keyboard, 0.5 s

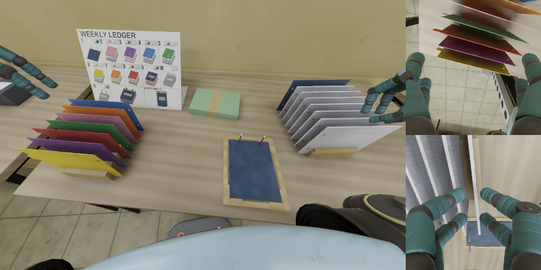R 447 244 247, 0 100 0, -7 0 -100, 16, tips 19 -16 131, 19 16 131, -19 16 131, -19 -16 131. L -383 161 227, 0 100 0, 98 0 18, 112, tips 19 66 131, 19 -66 131, -19 -66 131, -19 66 131. Base. Camera 446, 0 80 59, 100 0 0

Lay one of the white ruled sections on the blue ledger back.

R> d3 f3 s3 q2
